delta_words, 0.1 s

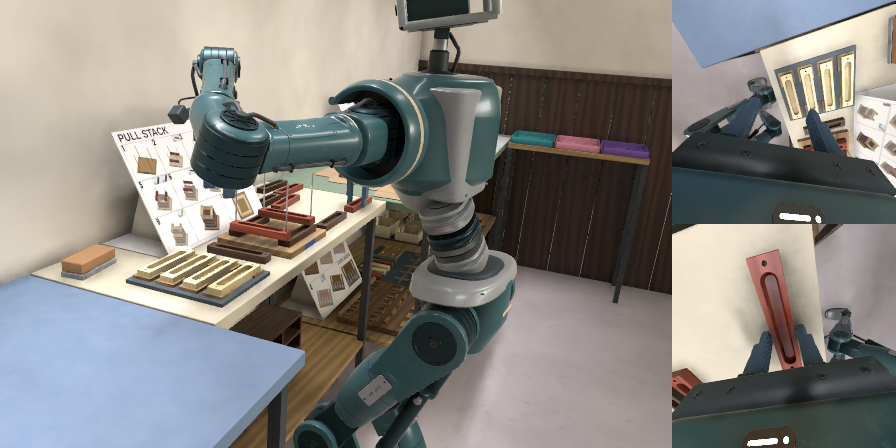R 93 474 1731, 0 100 0, 91 0 -42, 35. L -193 268 1027, 0 100 0, -61 0 79, 66. Base. Camera 493, 2 30 95, 100 -6 0

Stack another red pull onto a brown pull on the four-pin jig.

R right 0 tipaway 0 close 15 L right 0 B500500500
